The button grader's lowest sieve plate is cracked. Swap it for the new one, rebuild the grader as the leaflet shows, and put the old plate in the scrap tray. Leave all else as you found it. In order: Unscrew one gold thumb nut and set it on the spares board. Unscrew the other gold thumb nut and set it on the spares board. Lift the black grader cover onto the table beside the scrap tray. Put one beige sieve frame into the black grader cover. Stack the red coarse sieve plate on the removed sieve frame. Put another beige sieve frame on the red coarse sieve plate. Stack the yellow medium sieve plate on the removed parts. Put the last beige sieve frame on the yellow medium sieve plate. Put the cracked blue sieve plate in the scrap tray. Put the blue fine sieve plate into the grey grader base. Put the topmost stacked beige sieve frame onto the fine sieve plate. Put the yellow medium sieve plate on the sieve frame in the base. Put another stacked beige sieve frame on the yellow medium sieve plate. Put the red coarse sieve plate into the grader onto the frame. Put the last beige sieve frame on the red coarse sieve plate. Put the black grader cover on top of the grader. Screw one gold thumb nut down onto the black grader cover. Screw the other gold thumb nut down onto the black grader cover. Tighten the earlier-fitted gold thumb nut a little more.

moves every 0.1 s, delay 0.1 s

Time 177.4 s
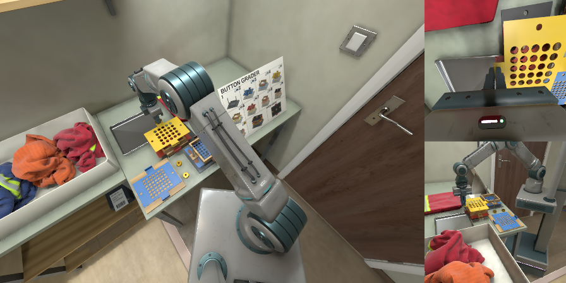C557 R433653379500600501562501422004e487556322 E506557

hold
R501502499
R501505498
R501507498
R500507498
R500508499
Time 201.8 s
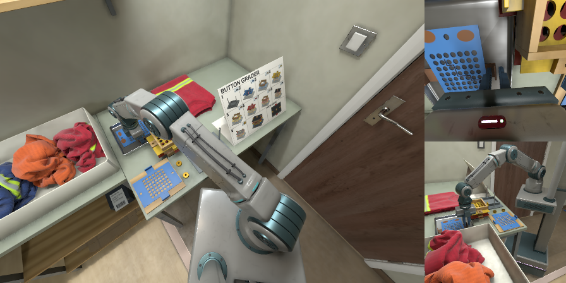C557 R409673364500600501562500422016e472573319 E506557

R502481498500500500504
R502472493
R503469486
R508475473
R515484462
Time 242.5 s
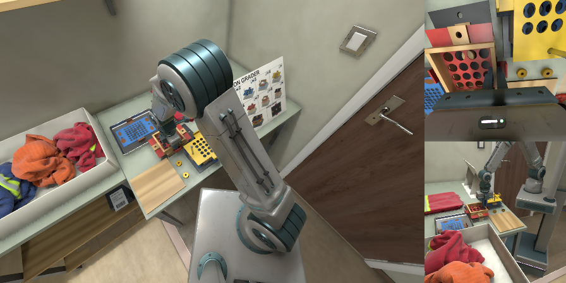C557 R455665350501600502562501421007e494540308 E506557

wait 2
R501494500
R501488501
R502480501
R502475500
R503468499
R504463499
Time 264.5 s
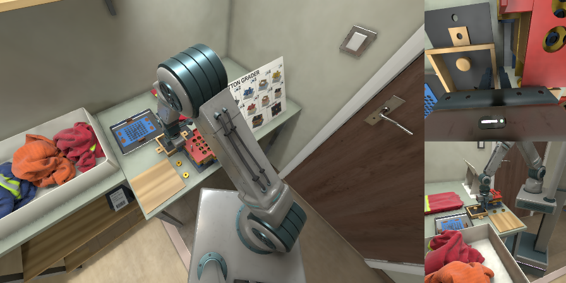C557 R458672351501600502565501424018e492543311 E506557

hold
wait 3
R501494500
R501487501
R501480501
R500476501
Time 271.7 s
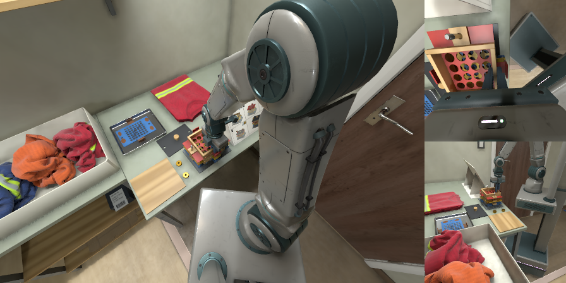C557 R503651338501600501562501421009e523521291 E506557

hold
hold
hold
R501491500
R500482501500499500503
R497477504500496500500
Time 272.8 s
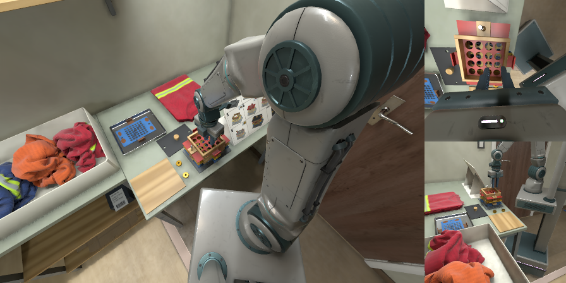C557 R496639343500600502575501434025e526519287 E506557

R481501511500481500500
R482501510500481500500
R482501510500482500500
R482501510500482500503
R482501511500482501500
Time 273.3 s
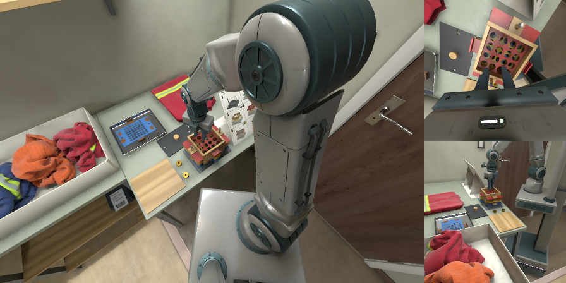C557 R487639348500600502593500463031e521522292 E506557

R482500511500481501500
R483500510500481500500
R482501510500482500504
R482502510500482500500
R481502510500482500500
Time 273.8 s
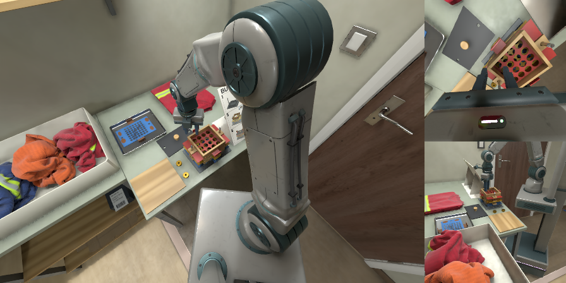C557 R478640354499600501600501495035e517525298 E506557

R481501510500481500500
R480501510500481500503
R481502510500482500500
R481502510500482501500
R482501511500482501500
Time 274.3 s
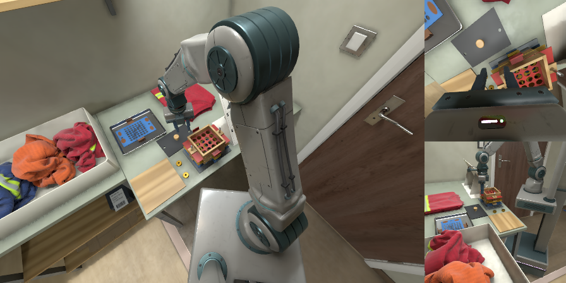C557 R468641359499600501596500529038e513529305 E506557

R483500511500481500503e491508509
R483501510500481500500
R482504510500482500500
R483514510501485500500
R485527509501488500500
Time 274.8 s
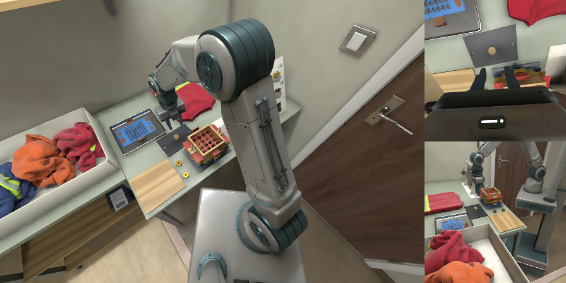C557 R458642365499600500581501558041e508534311 E506557

R490535505500492500500
R495537503500496501504
R499535501
R500531500
R500524500500500500497
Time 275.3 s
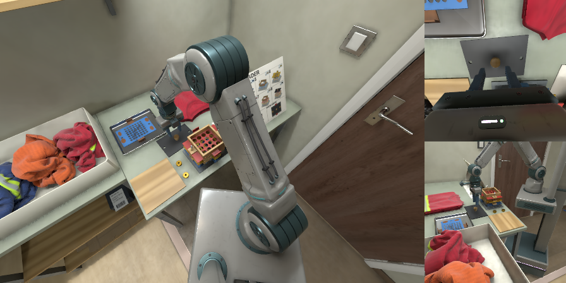C557 R455658367499600500575501566045e502543319 E506557

R500517500
R500509500
hold
hold
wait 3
R500505500
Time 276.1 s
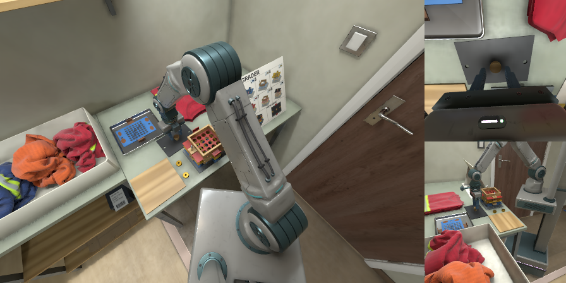C557 R455666367499600500575501566042e499546322 E506557

R500510501
R500513502
R500513501
R500512501
R500510500
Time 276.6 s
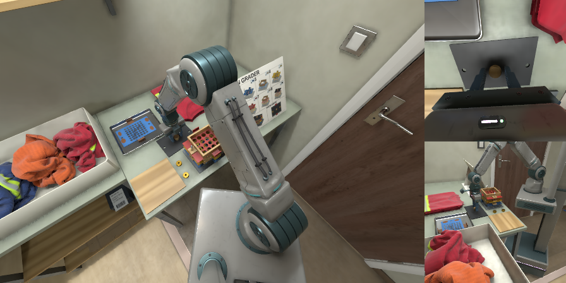C557 R455671367499600500575501566042e498549324 E506557

hold
R501501500
hold
R500500500
R500500500500500500460
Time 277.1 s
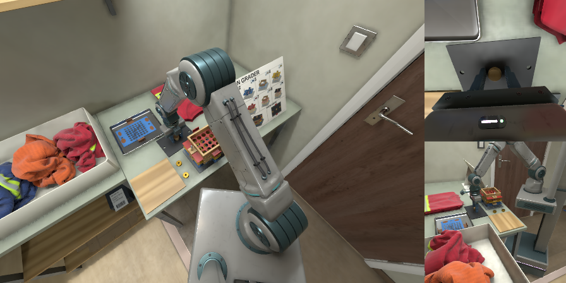C557 R455673368499600500575501566042e497551325 E506557

R500500500500500500460
R500500500500500500473
hold
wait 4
R501495500
R501488500
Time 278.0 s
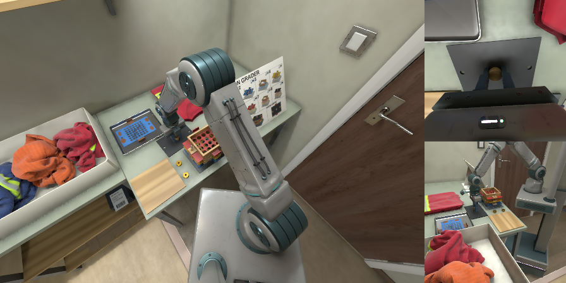C557 R455673368499600500575501566027e497551325 E506557

R501481499
R501476499
R500472500
R500467502
R500464501
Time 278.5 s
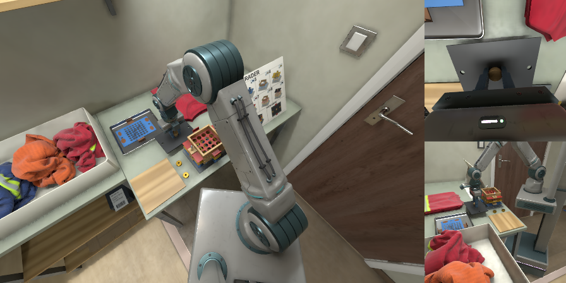C557 R455662368499600500575501566027e500545321 E506557

R501463500
R502461499
R504459499
R509461497500501500500
R515467494
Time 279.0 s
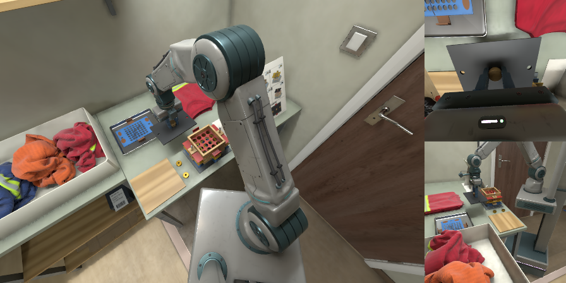C557 R456642367498600500575501566027e506537315 E506557

R525479488
R533489484500501500500
R538496483500502500500
R538497483
R537499483
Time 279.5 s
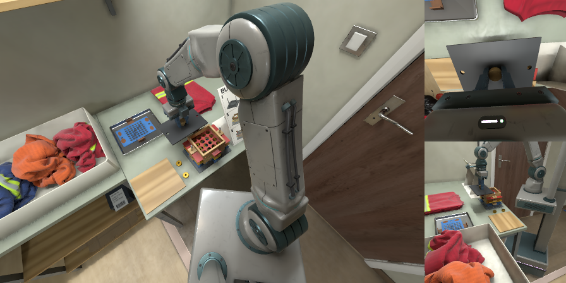C557 R471634361498600501577501564027e517528305 E506557

R536499482500501499500
R536499483500502499500
R534498484
R528502487499501500500
R521507490
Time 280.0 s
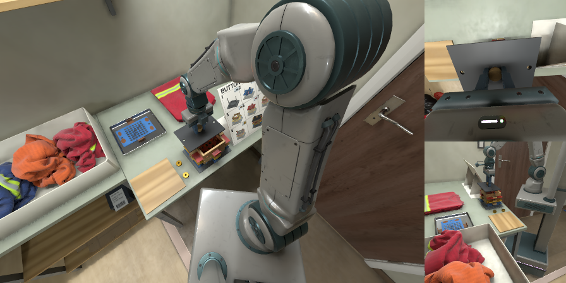C557 R489634352499600501578500563027e526521295 E506557

R513510494
R508509496
R504505498
R502502499
hold
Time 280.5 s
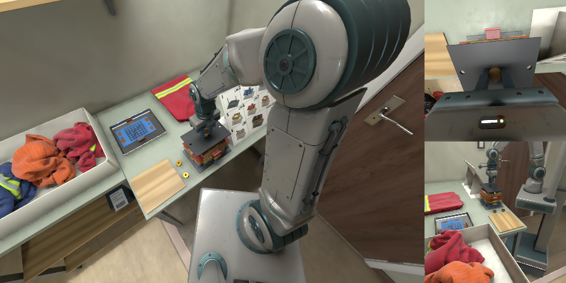C557 R494638350499600500578501562027e528521293 E506557

hold
R500501500
R499502501
hold
hold
hold
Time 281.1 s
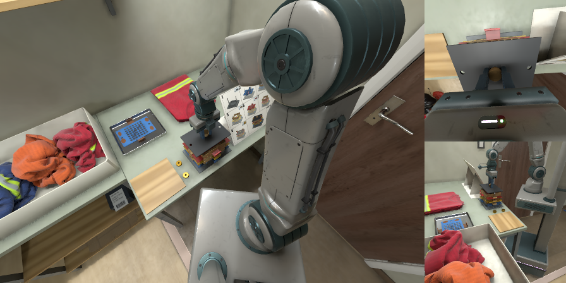C557 R494639350499600500578501562027e528521294 E506557

R501499500
hold
hold
R501500500
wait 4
R500500500
R501501500
R501501500
R500501500
R500502499
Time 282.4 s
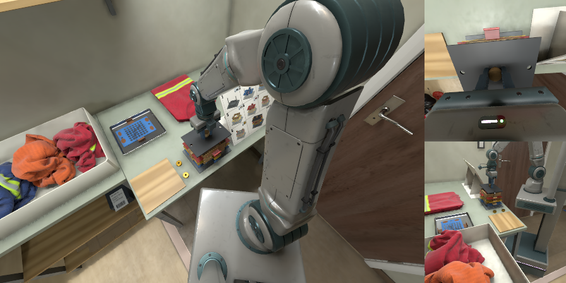C557 R495639350499600500578501563027e528521294 E506557

R500502499
R500502500
R500502500
hold
hold
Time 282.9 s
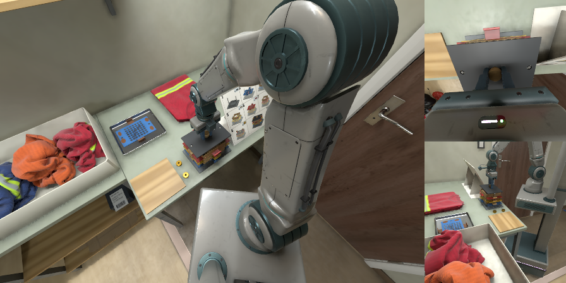C557 R495641350499600500578501562027e527521295 E506557

hold
R500501500
R500503500
R500505501
R500505501
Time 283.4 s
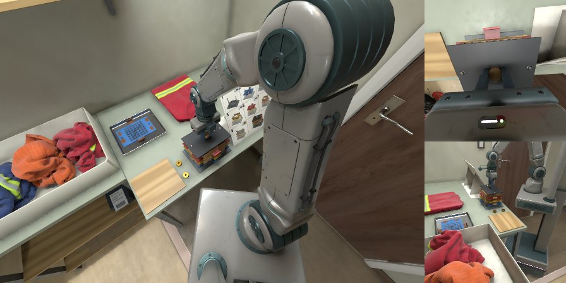C557 R495642350499600500578501563027e527522296 E506557

R500504501
R500503500
R500502500
R500501499
hold
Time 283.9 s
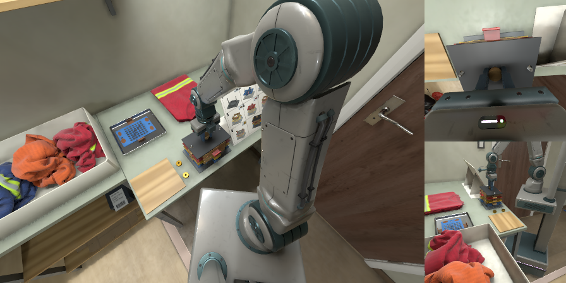C557 R495644350499600500578501563027e526522297 E506557

hold
hold
R500500500500500500514
hold
hold
hold
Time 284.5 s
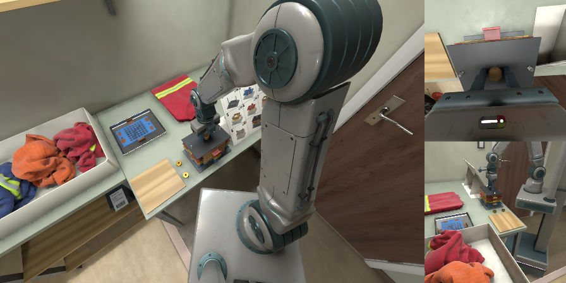C557 R494644350499600500578501563041e526522298 E506557

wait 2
R501491500
R500483500500501500500
R496481498500505500500
R491485496500509500500
R488490495500513500500
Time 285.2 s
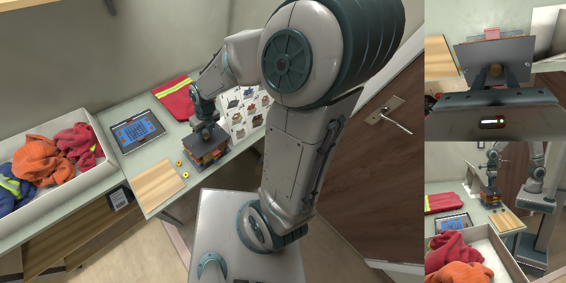C557 R493638349499600500581501559041e527521294 E506557

R488494493500517500500
R487498493500518500500
R487501493500519500500
R487502493500519500500
R487501493500518500500
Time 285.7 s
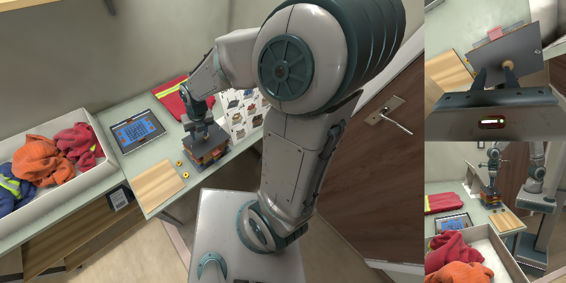C557 R487636346499600501595500532041e526520291 E506557

R487501493500518500500
R487501493500518500500
R487502493500519500500
R487501494500519501500
R486502493500518501500
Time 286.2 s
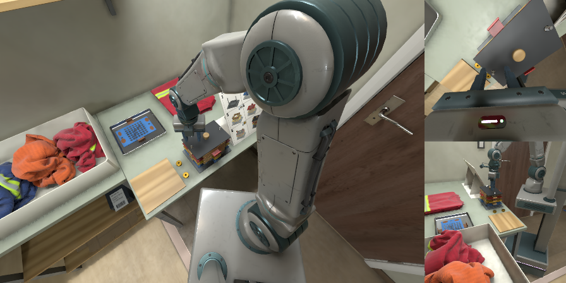C557 R480637342500600501600500499041e523521291 E506557

R486502493500518500500
R486502492500518500500
R487501492500518500500
R487500492500518500500
R487501493500519500500
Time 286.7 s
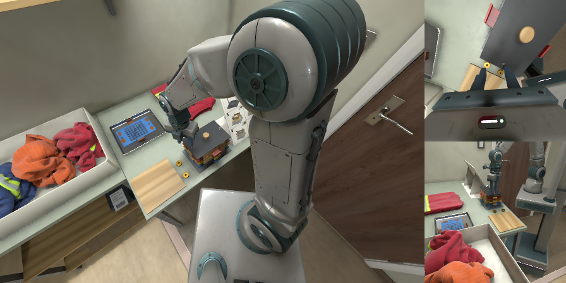C557 R473638338500600501594501466041e519521290 E506557

R486501493500519500500
R486501492500518500500
R487501491500518500500
R487503491500518500500
R487509492500518500500
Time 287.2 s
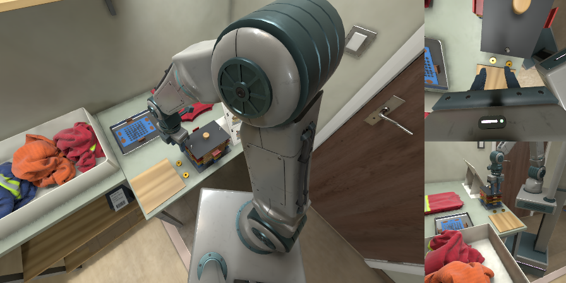C557 R465638333501600501578500437041e515522289 E506557

R487517493500517501500
R490530495500513501500
R493539497500508500500
R495541499500504500500
R496538500
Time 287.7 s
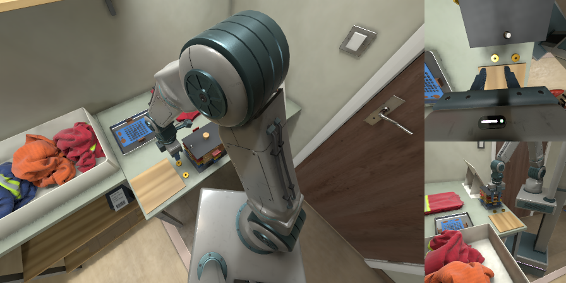C557 R460652331501600501561500421041e506527293 E506557

R498533500
R499529500
R500523500
R501516500
R501508500
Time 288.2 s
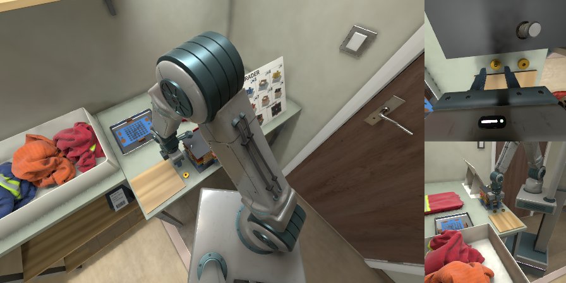C557 R459667331500600501561501421041e496534300 E506557

hold
hold
hold
R502504500
R504509501
R504511501
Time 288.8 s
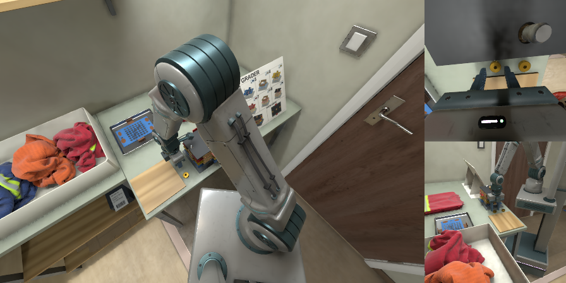C557 R459669331500600501561501421041e495535302 E506557

R503510501
R501509500
R500507501
R499504500
hold
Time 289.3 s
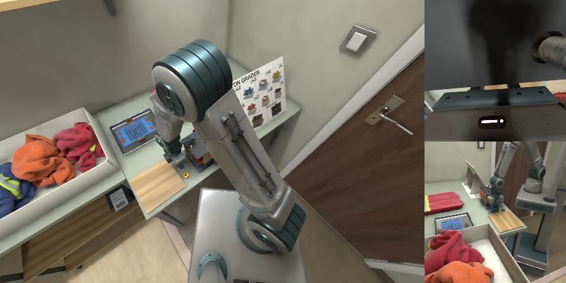C557 R461674331500600501561501421041e493538304 E506557

hold
hold
R501500500500500500460
hold
hold
hold
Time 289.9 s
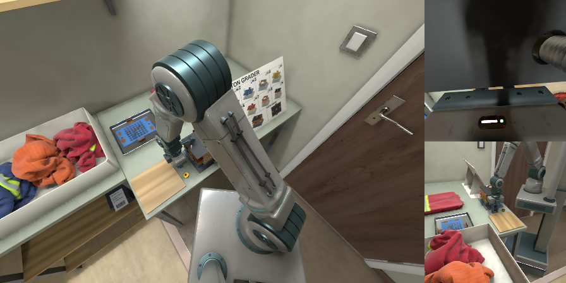C557 R461675331500600501561501421025e493538304 E506557

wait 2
R499494500
R499487500
R500478499
R501472498
R501466498
R500462499500499499500
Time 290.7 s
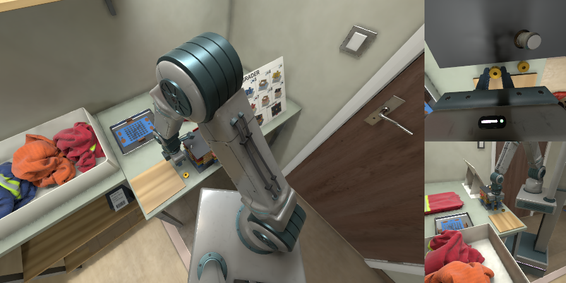C557 R460667331500600501561501421025e497534300 E506557

R501461501500494499500
R502463501500488500500
R503467502500483500500
R504470502500481500500
R504473503499481500500
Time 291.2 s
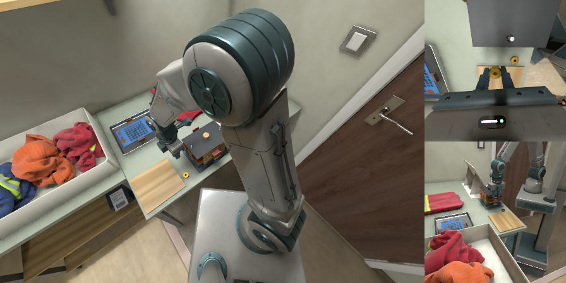C557 R461648331500600502572501431025e508526292 E506557

R504475503499481500500
R505479503500480500500
R507485503500480500500
R509492504500480500500
R509497505500480500500
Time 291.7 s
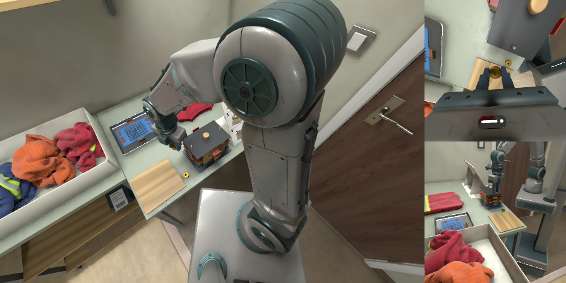C557 R464636333500600501592501460025e516522289 E506557

R509499506500481500500
R509499506500481500500
R510499506500481500500
R510500506500480500500
R510500506500480500500
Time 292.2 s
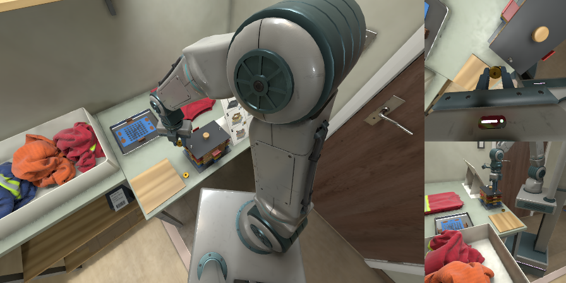C557 R469635336499600501600501494025e519521290 E506557

R509500506500480500500
R509500506500481500500
R509500506500481500500
R510500506500480500500
R510499506500480500500
